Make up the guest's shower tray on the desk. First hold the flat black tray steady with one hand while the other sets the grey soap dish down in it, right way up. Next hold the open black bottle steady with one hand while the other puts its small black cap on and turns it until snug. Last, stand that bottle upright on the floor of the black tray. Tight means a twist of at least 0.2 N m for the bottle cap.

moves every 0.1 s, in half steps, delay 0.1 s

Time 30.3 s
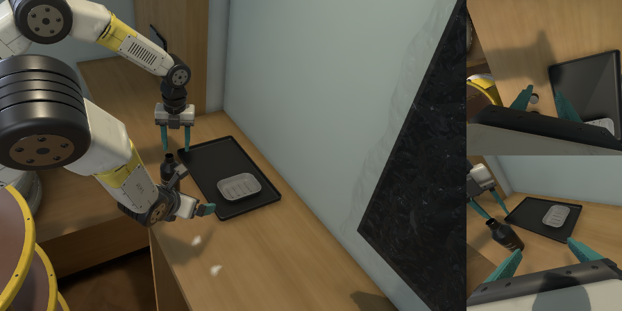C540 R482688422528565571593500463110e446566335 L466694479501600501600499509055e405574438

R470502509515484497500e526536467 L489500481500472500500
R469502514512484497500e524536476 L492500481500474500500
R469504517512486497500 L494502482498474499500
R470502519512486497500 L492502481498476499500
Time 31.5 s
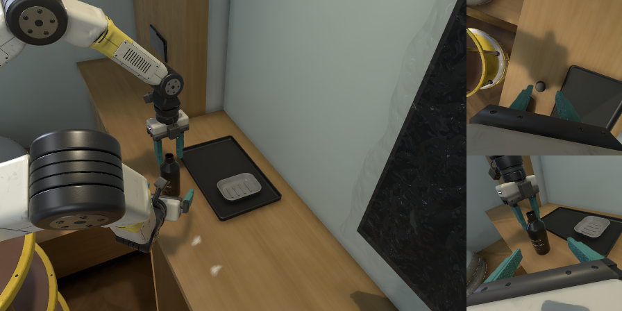C540 R467690433509545589599500490110e457583329 L463696469501600500582499558055e408571429

R489502514506494499500 L495504491500486500500
L498502493500492500500
R496500502
hold
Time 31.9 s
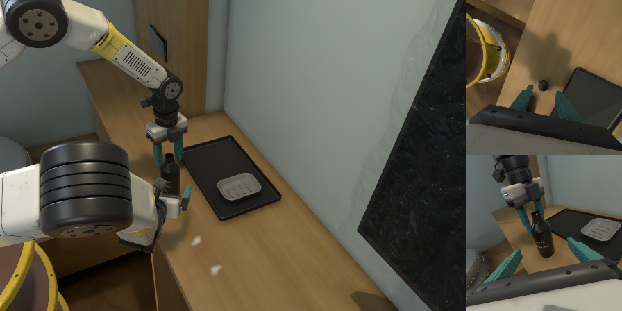C540 R465691435506542590600501493110e458586329 L462697467500600500577499564055e408571427

hold
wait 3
R499498502
hold
hold
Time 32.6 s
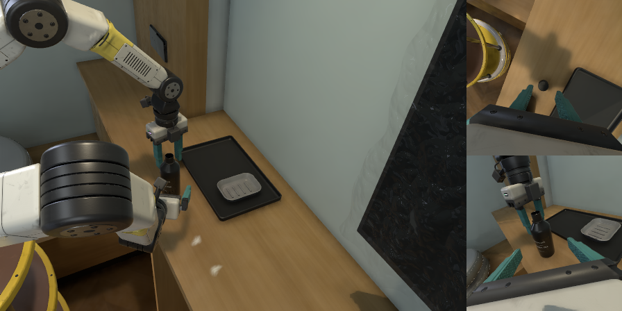C540 R465691435506542590600501493110e458586329 L462697467500600500576499564055e408571428

hold
L497502500
L497506500
L496512499
L496516499500500500496
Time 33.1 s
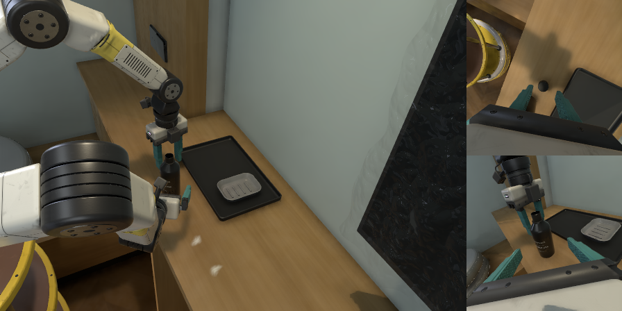C540 R465691435506542590600501493110e458586329 L462698468500600500576499564055e408571428

L497524498
L498528499500500500493
L497530500
L496528499
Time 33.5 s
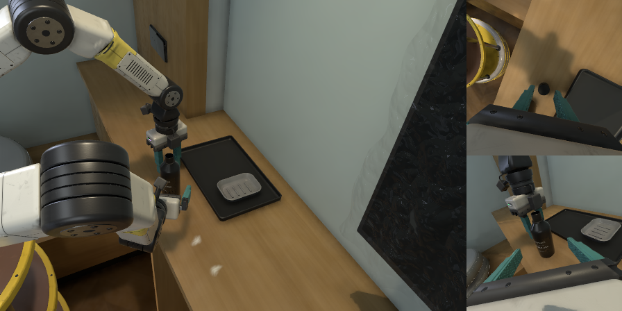C540 R465691435506542590600501493110e458586329 L462705468500600500576500564048e411575429

L496524499
L497520500
L499512502
L497506500
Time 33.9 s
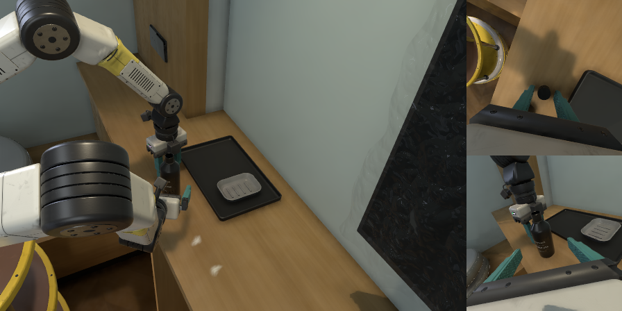C540 R465691435506542590600501493110e458586329 L462710467500600500576500564048e412578430

L497502500
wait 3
L498500499500500500474
hold
hold
L497498500
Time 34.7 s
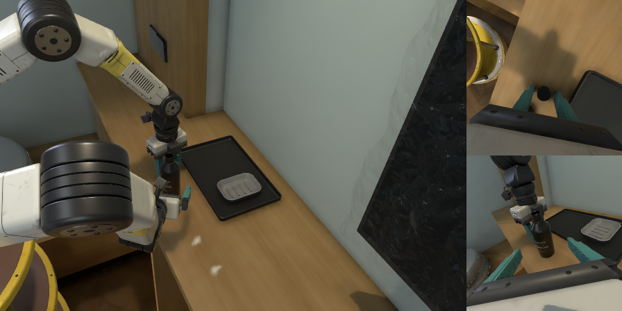C540 R465691435506542590600501493110e458586329 L462710467500600500576500564048e412579430

hold
hold
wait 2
L498490499500498500490
L498482499
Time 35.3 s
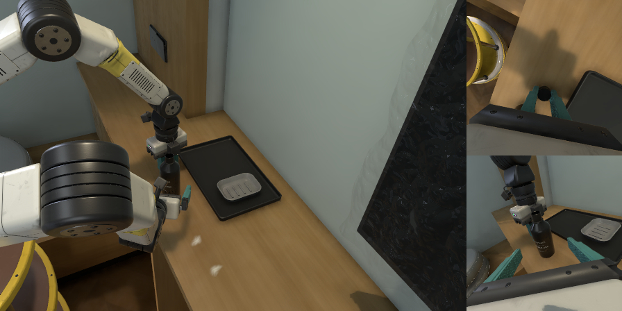C540 R465691435506542590600501493110e458586329 L462710468500600500576500565029e412578430

L498476499
L497474500
L497474500
L498474499
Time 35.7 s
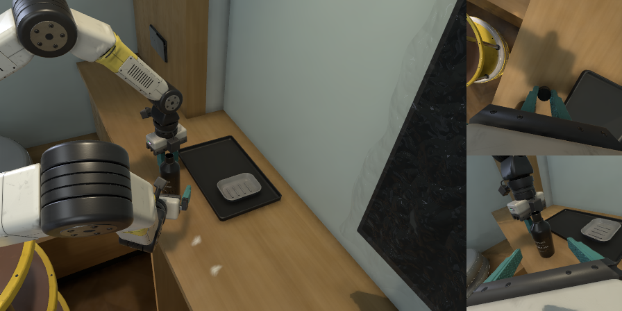C540 R465691435506542590600501493110e458586329 L461705468500600501576500565028e410575429

L498472499
L500470500500498500500
L501468498
L501466498500496500500
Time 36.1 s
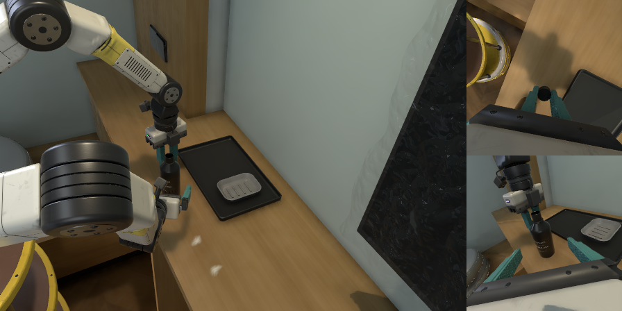C540 R465691435506542590600501493110e458586329 L462700467500600501576500566028e409572428

R497500500 L499462502500486500500
R498500503500500500496 L497460500498476499500
R498500506 L497456498498472499500
R499502507501500498494 L497454498500472500500
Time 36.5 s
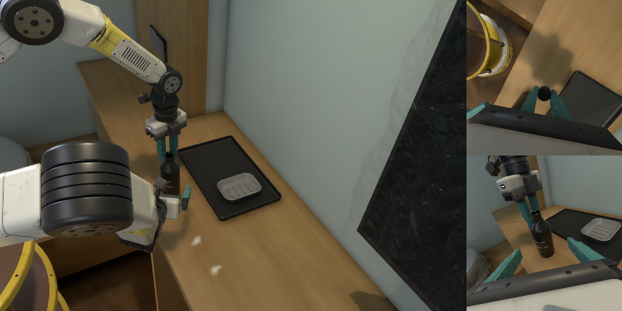C540 R465691436506542590600501493110e458586329 L462691467501600500566500575028e406567425

R498504509 L498454496500470500500
R497504510 L498454496500468500500
R497504513 L497456495500468500500
R499504514498500499495 L498460493500468500500
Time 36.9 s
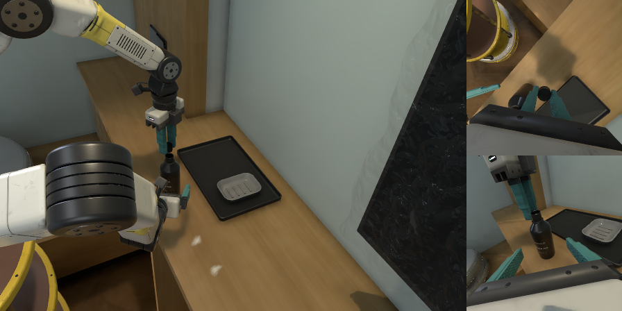C540 R465692438506542591600500493104e459588331 L462681467501600500547500588028e404562420

R500506516 L501466493500468500500
R499508517500500500500 L502472491500468500500
R498508519 L501476488500468500500
R497506520500500500497 L501478486500470500500
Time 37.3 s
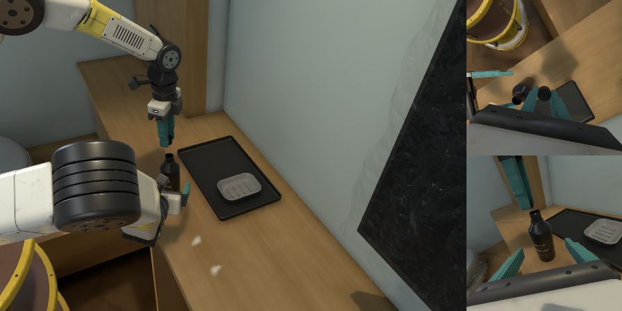C540 R465694442506542590600500493099e459590335 L462674465501600500524500597028e403560416

R497508520 L503480480500472500500
R498508519 L504482478500472500500
R500506520 L504484475500474500500
R500506520500500500497 L501486476500476500500
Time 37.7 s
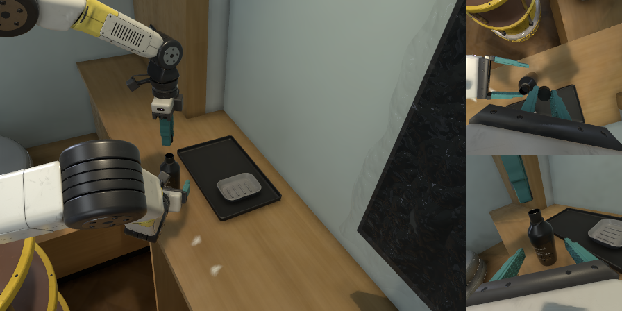C540 R465696446506542590600500493096e460592337 L463670461501600500504500600028e403559412

R501506518 L503490477500478500500
R501506518 L504492475499480502500
R499506517 L503494477499480502500
R498506516 L503494480500482500500
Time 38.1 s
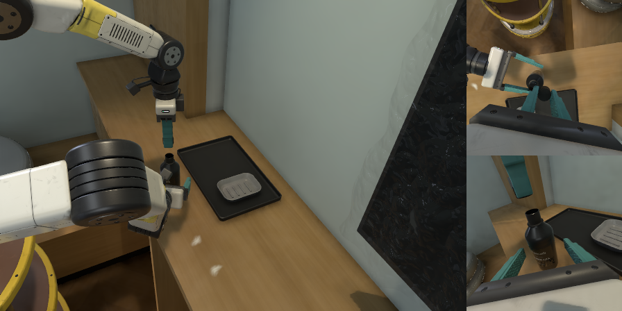C540 R466697450506542590600500493093e460595341 L465668455500600500485500599028e403558406

R499504514 L502496481500484500500
R500504513500500500497 L502496481500486500500
R499504512 L502496484500486500500
R499504512 L502498484500488500500
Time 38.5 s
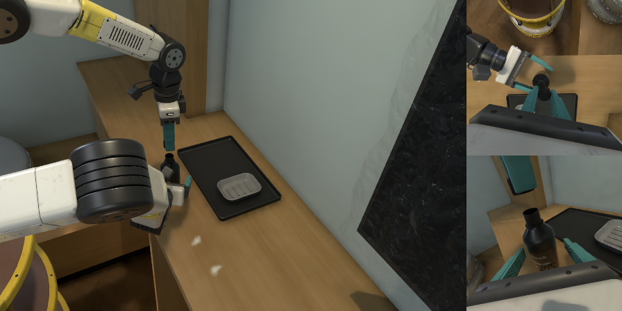C540 R466699454506542590600500493093e461597344 L466667451500600500473500596028e403558402

R498502509
L498498496500498500500
L497498500
hold
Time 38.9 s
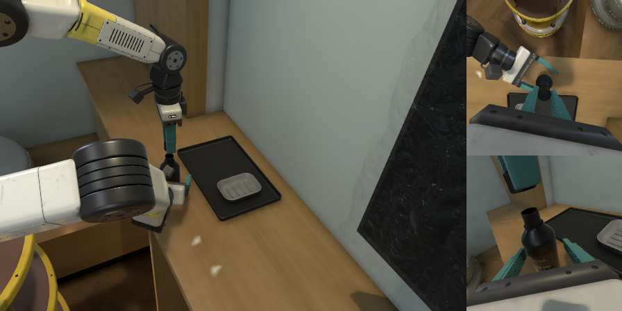C540 R466699455506542590600500493090e461597345 L466667449500600500469500595028e403558401

hold
hold
R498498499500500500485
R498498499500500500474
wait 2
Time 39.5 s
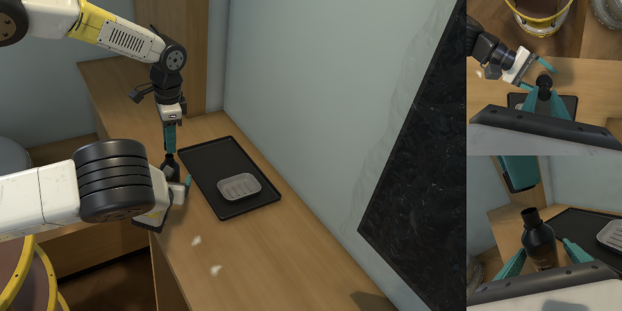C540 R466699455506542590600501493078e461597344 L466667449500600500469500595028e403558401

hold
R498498499500500500494
hold
hold
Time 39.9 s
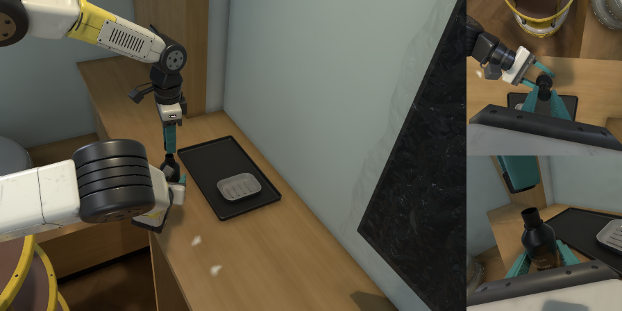C540 R466699455506542590600501493058e461597344 L466667449500600500469500595028e403558401

R499500502498500499494
hold
hold
R498500499500500500490
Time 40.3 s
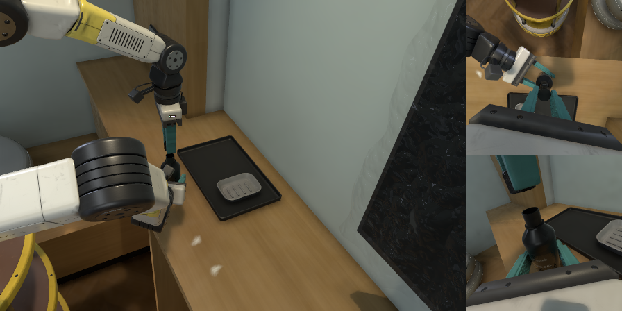C540 R466699455506543590600500493056e460597345 L466667449500600500469500595028e403558401

hold
hold
hold
hold
hold
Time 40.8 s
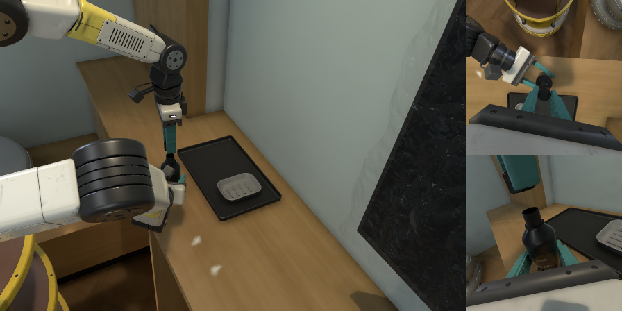C540 R466699455506542590600500493055e461597345 L466667449500600500469500595028e403558401

R497500500500500500500 L497502498
L495506496
L497510498
L498514499
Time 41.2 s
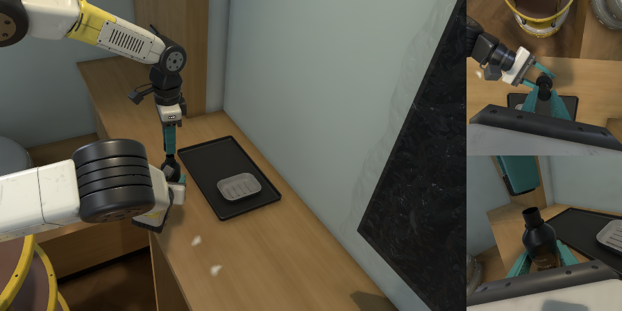C540 R466699455506542590600500493055e461597345 L466668449500600500469500595028e404559401

L498514499
L497512500
L499512502
L500512500
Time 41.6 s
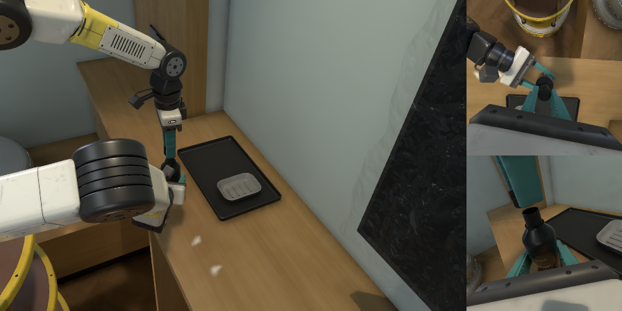C540 R466699455506542590600500493055e461597345 L466671449500600500469500595028e405560401

L498510499501500498500
L496510499
L496508499
L498508499
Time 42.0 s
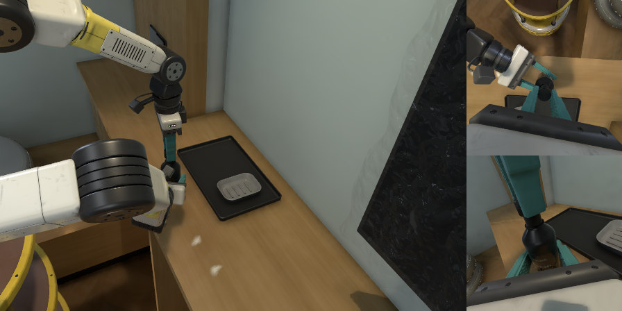C540 R466699455506542590600500493055e461597345 L466674449501600501469500595028e406561401

L498508499
L498506499
L498504499
L498504499
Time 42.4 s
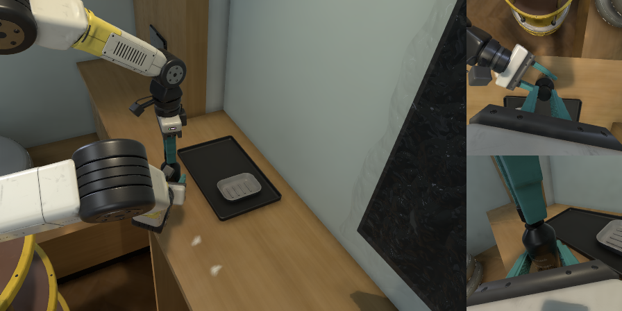C540 R466699455506542590600500493055e461597344 L466676449500600501469500595028e406562401

hold
hold
hold
L498498499500516500500
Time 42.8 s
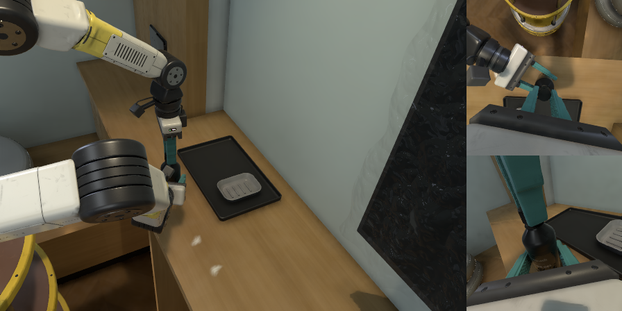C540 R466699455506542590600500493055e461597344 L466676449500600501469500595028e407562401

L498498499500532500500
L497498500498538499500
L497498500498540499500
L497498500500540500500
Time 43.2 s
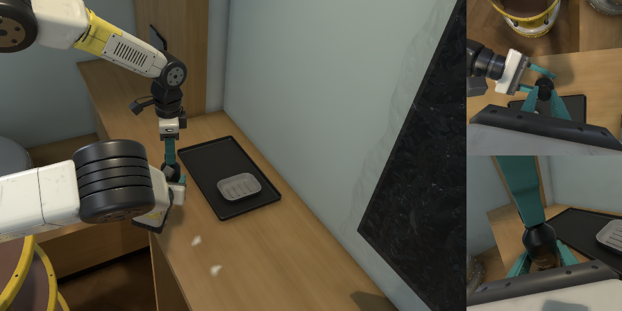C540 R466699455506542590600500493055e461597345 L466676449500600500491500600028e405561404

L496498499500538500500
L497498500498538499500
L497500500500538500500
L498500499500538500500
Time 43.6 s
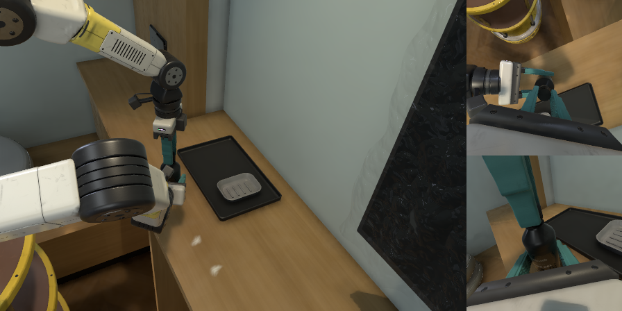C540 R466699455506543590600500493055e461597345 L466676449500600500521500598028e404560407

L498500499500538500500
L497500500500538500500
R497498500 L497500500500538500500
L497500500498538499500
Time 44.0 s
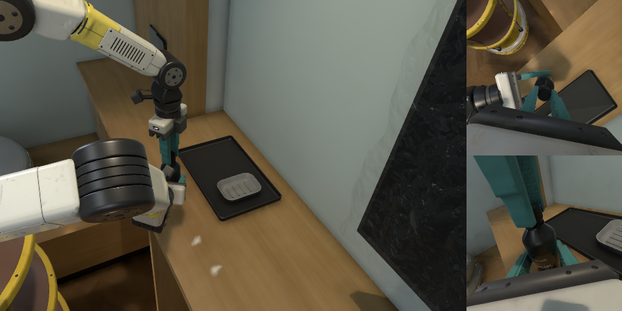C540 R466699455506542590600500493055e461597344 L466677449500600501549500587028e403559410

L497500500498538499500
L497500500501538498500
L497500500501538498500
L497500500500538500500
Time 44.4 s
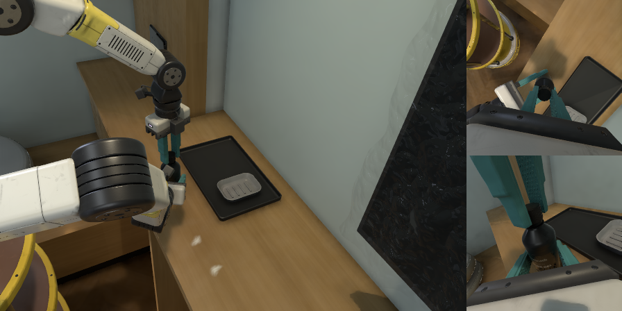C540 R466699455506542590600500493055e461597345 L466677449500600500572499569028e402558413

L497500500500538500500
L498500499500538500500
L498500499500538500500
L498500499500538500500
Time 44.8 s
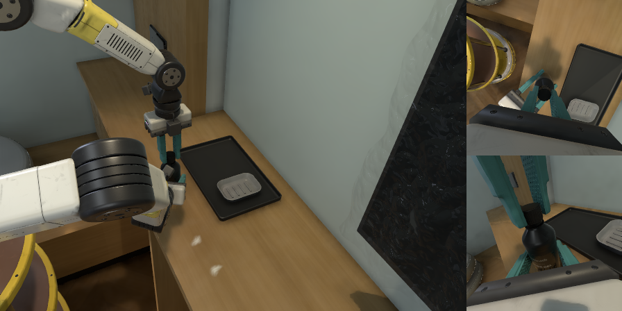C540 R466699455506543590600500493055e461597344 L466677449500600500589500545028e401558416

L497500500500538500500
L497500500500538500500
L497500500500540500500
L498500499500538500500
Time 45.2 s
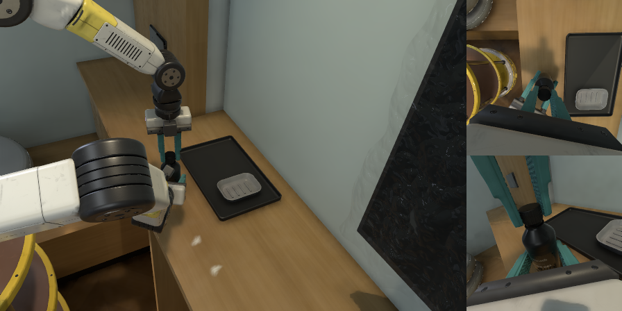C540 R466699455506543590600500493055e461597345 L466677449500600500599500517028e400557419

L498502499500538500500
L498502499500538500500
L497502500500538500500
L497502500498538499500
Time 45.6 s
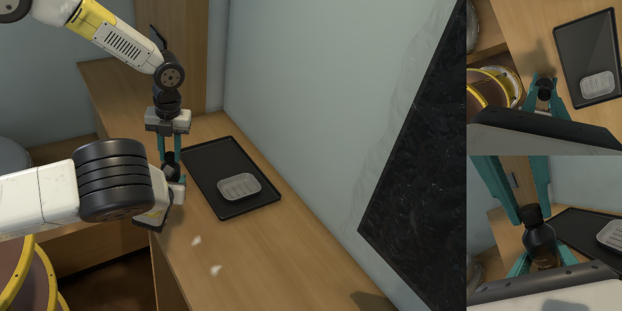C540 R466699455506543590600500493055e461597344 L466677449500600500599500488028e399557422

L497502500498538499500
L498502499501538498500
L498502499501536498500
L498502499500522500500
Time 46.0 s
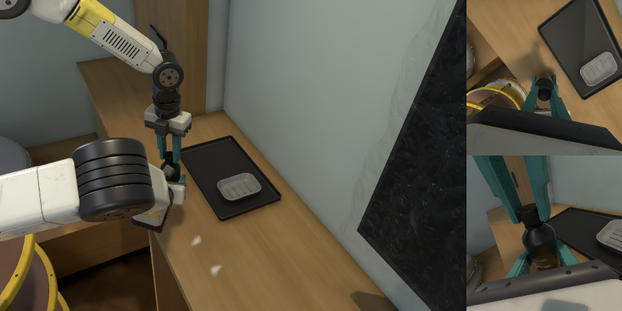C540 R466699455506542590600500493055e461597345 L466677449500600500591500459028e397557425

hold
hold
L498502499500516500500
L498502499500532500500
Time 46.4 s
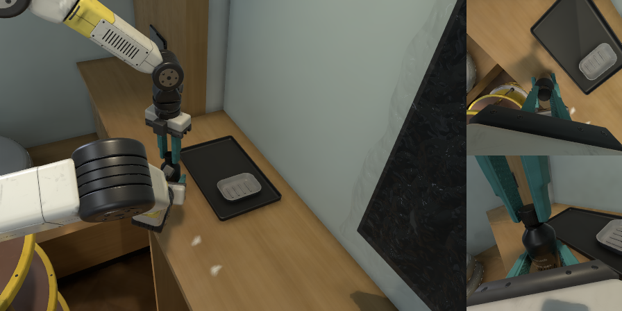C540 R466699455506543590600500493055e461597344 L466677449500600500589500454028e397557425

L498502499500538500500
L498502499500538500500
L498500499500538500500
L498500499498538499500
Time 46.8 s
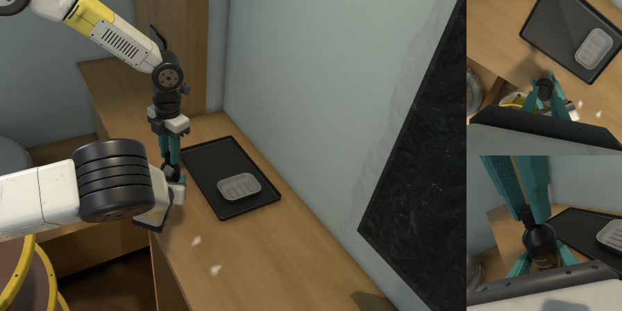C540 R466699455506543590600500493055e461597344 L466677449500600500570500429028e396557428

L498500499498538499500
L498500499501538498500
L500500497501538498500
L498500499500538500500
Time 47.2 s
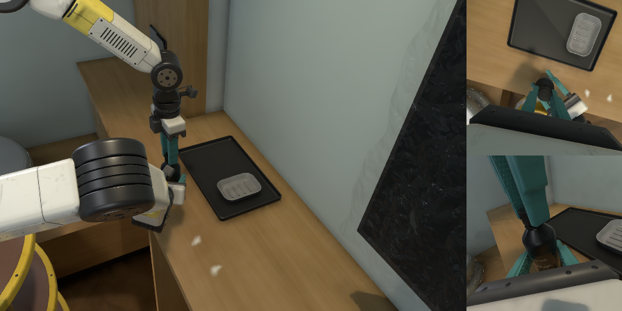C540 R466699455506542590600500493055e461597344 L466677449500600501547500412028e395558431

L498500499498538499500
L498500499498538499500
L498500499500538500500
L498500499500538500500
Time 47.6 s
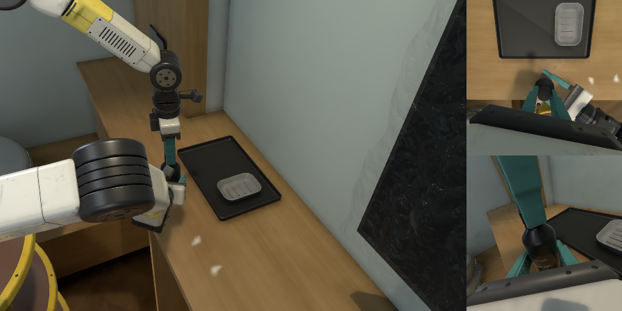C540 R466699455506542590600500493055e461597344 L466677449500600500522500403028e395558433

L498500499500538500500
L498500499500538500500
L498500499498538499500
L498500499498538499500
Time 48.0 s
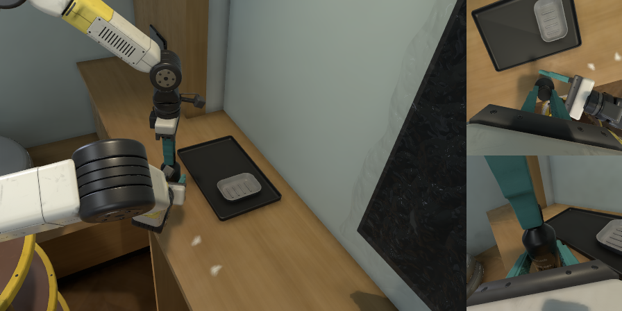C540 R466699455506542590600501493055e461597344 L466677449500600500489500401028e394559436

L498500499500538500500
L500500497500538500500
L498500499500538500500
L498500499500538500500
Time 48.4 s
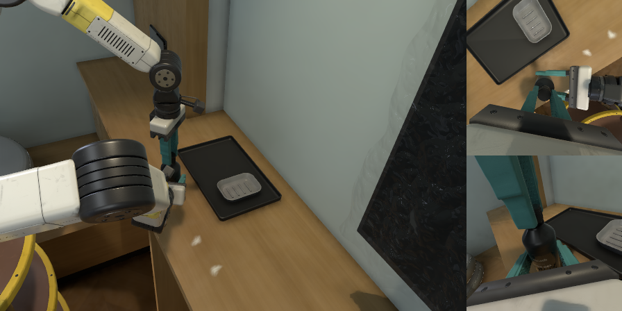C540 R466699455506542590600501493055e461597344 L466677449500600500464500407028e393559438

L498500499498538499500
L498500499498538499500
L498500499501538498500
L498500499501536498500
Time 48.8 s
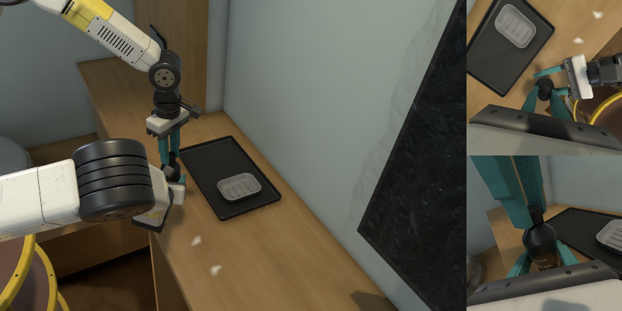C540 R466699455506542590600500493055e461597344 L466677449500600500439500421028e392560441

L498500499500522500500
hold
hold
L498500499498516499500
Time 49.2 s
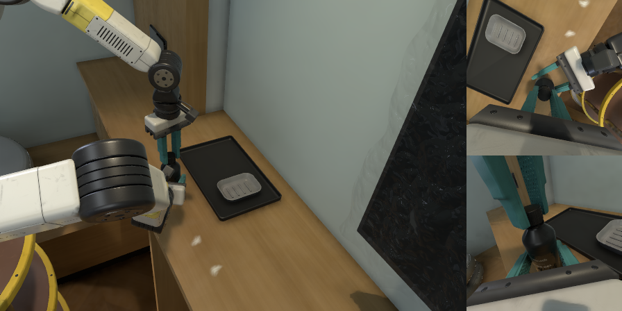C540 R466699455506542590600500493055e461597344 L466677449500600501426500433028e392561442

L498500499498534499500
L498500499500538500500
L498500499500536500500
L498500499500524500500
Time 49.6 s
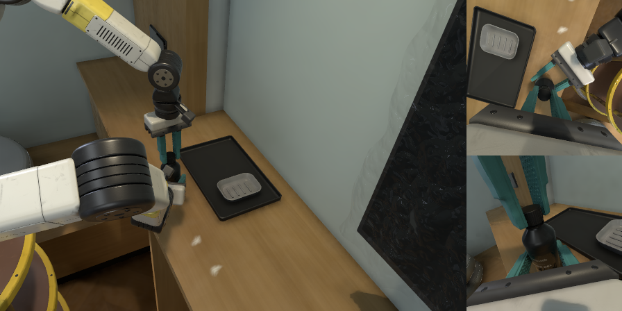C540 R466699455506542590600500493055e461597345 L466677449500600500413500451028e391562445

hold
hold
hold
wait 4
L497500498501510498500
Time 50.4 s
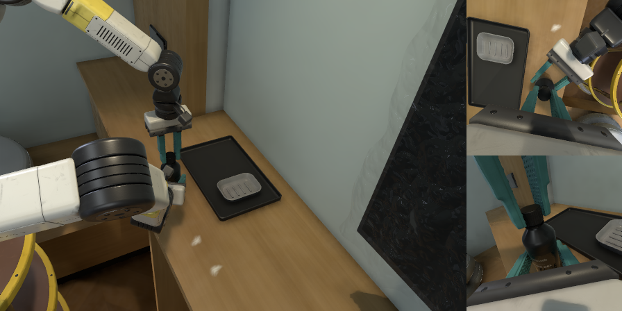C540 R466699455507542590600500493055e461597345 L466677449500600500410500456028e391562445

L497500498501518498500
L498500499500520500500
L498500499500520500500
L498500499
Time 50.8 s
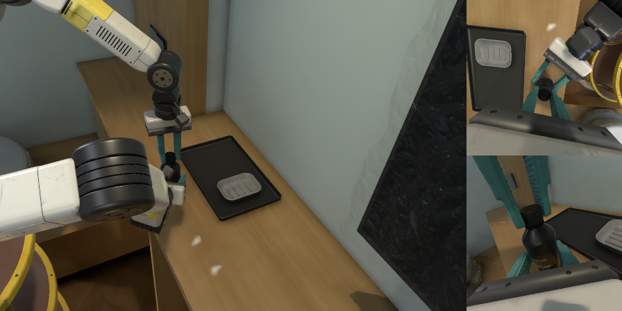C540 R466699455507542590600500492055e461597345 L466677449500600501406500466028e391562445

hold
hold
L498500499498504499536
hold
L498500499500502500500
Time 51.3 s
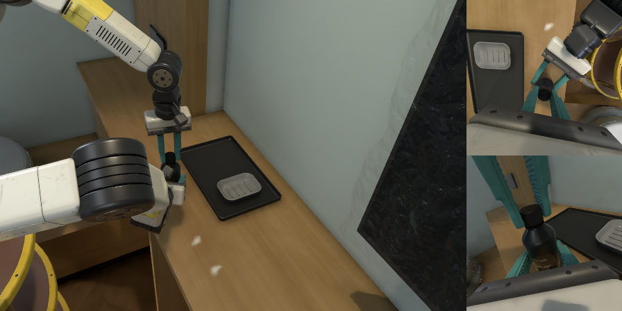C540 R467699455507542590600500492055e460597345 L466677449500600500405500469028e390562446

hold
hold
hold
hold
